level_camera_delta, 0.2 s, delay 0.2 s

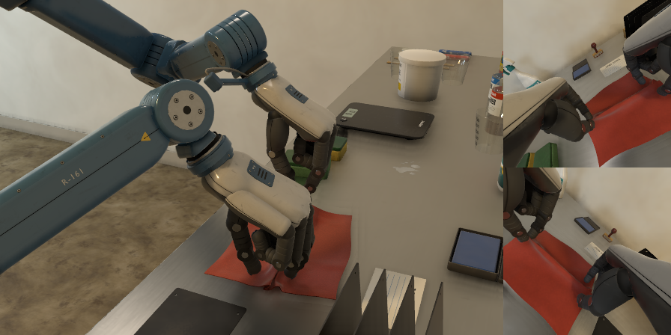R 27 503 692, 0 100 5, 99 1 -16, 17, tips 21 40 176, 22 95 178, 9 62 104, -14 57 92, -30 56 84. L 80 474 873, -1 100 -5, -94 1 33, 0, tips 21 -57 175, 24 -76 176, 9 -64 89, -14 -61 79, -31 -60 72. Camera 530, 0 44 90, 100 1 0

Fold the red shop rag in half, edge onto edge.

R499510500500500500504t500497500i499502500m500500502r500500502l500500501 Lt504467485i506531485m500501501r500500500l501500500
